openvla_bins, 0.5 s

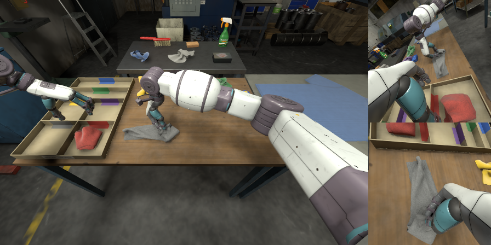R -107 23 709, 44 81 39, -62 -4 78, 0, tips 22 53 151, 30 70 154, 6 67 152. L -478 -39 612, 0 64 76, -94 26 -22, 92, tips 21 -2 153, 30 -114 155, 6 -114 154. Base. Head 0 50. Camera 1409, 0 -64 -77

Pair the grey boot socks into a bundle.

131 125 121 128 128 128 36 126 107 134 128 142 132 128 137 131 128 128 128 128 128 128 197 128 128 128 128 128 128 128 128 128 128 128 128 128 128
